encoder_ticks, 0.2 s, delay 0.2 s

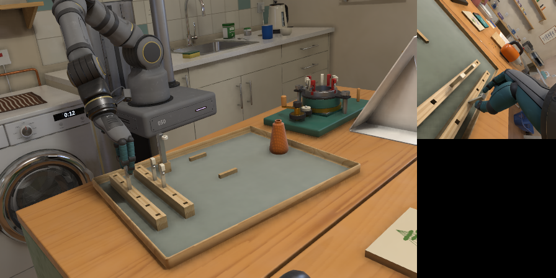R joints 92 44 54 103 -24 21 -28, 437 -310 944, 0 -1 -100, 99 -13 0, 13, tips 13 22 104, 13 57 105, 5 37 62. Torso joints 589. Base. Camera 1102 -629 1264, -72 59 -36, 66 75 -9
3091,2552,2667,3220,1776,2286,1732,13,13,22,104,13,57,105,5,37,62,589,0,0,2048

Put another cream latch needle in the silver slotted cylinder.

3091,2552,2667,3221,1776,2285,1732,2,13,29,104,13,49,105,5,37,62,589,0,0,2048
